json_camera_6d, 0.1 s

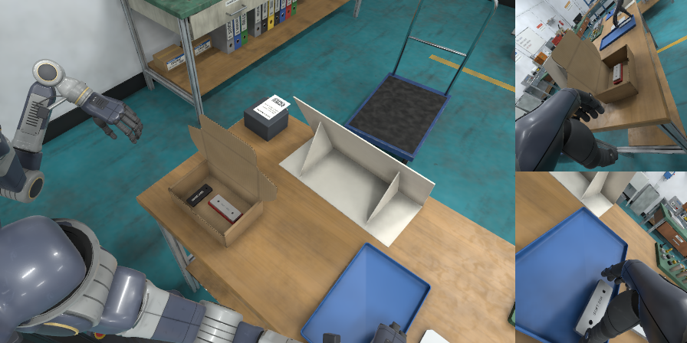R 256 400 737, 1 60 80, 65 -61 45, 96, tips 15 -12 123, 21 105 124, 4 106 126, -13 107 122, -28 101 104. L -389 -101 957, 19 59 78, -94 -14 33, 60, tips 15 -9 125, 21 -84 125, 4 -84 126, -12 -85 122, -27 -87 109. Base. Camera 1708, 0 -61 -79
{"right": {"position": [0.256, 0.400, 0.737], "rotation": [-0.758, -0.515, 0.399, 0.652, -0.609, 0.452], "gripper": 0.096, "thumb": [0.015, -0.012, 0.123], "index": [0.021, 0.105, 0.124], "middle": [0.004, 0.106, 0.126], "ring": [-0.013, 0.107, 0.122], "little": [-0.028, 0.101, 0.104]}, "left": {"position": [-0.389, -0.101, 0.957], "rotation": [-0.299, 0.795, -0.528, -0.936, -0.136, 0.326], "gripper": 0.060, "thumb": [0.015, -0.009, 0.125], "index": [0.021, -0.084, 0.125], "middle": [0.004, -0.084, 0.126], "ring": [-0.012, -0.085, 0.122], "little": [-0.027, -0.087, 0.109]}, "base": [0.000, 0.000, 0.000]}

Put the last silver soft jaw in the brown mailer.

{"right": {"position": [0.256, 0.405, 0.743], "rotation": [-0.758, -0.515, 0.400, 0.652, -0.609, 0.452], "gripper": 0.096, "thumb": [0.015, -0.012, 0.123], "index": [0.021, 0.105, 0.124], "middle": [0.004, 0.106, 0.126], "ring": [-0.012, 0.107, 0.122], "little": [-0.029, 0.105, 0.102]}, "left": {"position": [-0.389, -0.101, 0.957], "rotation": [-0.299, 0.795, -0.529, -0.936, -0.135, 0.326], "gripper": 0.060, "thumb": [0.015, -0.009, 0.125], "index": [0.021, -0.084, 0.125], "middle": [0.004, -0.084, 0.126], "ring": [-0.012, -0.085, 0.122], "little": [-0.027, -0.087, 0.109]}, "base": [0.000, 0.000, 0.000]}
